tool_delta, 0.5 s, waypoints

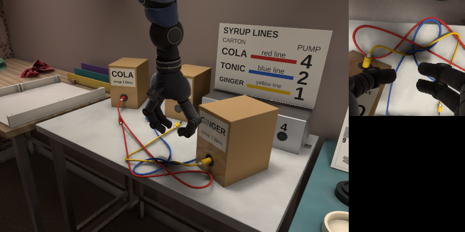R 3 330 654, 7 99 9, -81 1 59, 32, tips 0 -28 159, 15 26 160, -15 27 160. Base. Camera 1295, 1 40 92, 100 -2 0

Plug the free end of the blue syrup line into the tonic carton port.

R389669489492500433501t500499500i500500500m500501500 B500500500
